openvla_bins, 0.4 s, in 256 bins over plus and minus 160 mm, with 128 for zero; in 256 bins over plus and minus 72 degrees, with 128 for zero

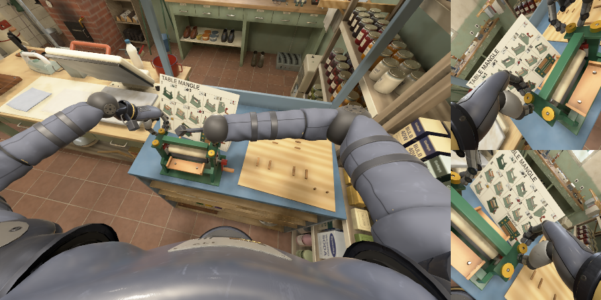R -41 -41 637, 0 52 85, -4 -85 52, 27, tips 16 25 125, 24 67 126, 7 68 126, -10 43 56, -22 42 51. L -267 -82 662, 0 53 85, -67 63 -39, 27, tips 14 -26 124, 25 -67 126, 6 -67 125, -10 -42 57, -22 -41 51. Base. Camera 747, 0 -52 -85

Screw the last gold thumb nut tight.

128 129 129 128 94 71 94 127 128 128 128 129 128 128 128 127 128 126 133 128 126 131 129 128 128 127 93 71 95 128 128 128 127 128 127 129 127 128 128 129 133 128 129 133 128 128 128
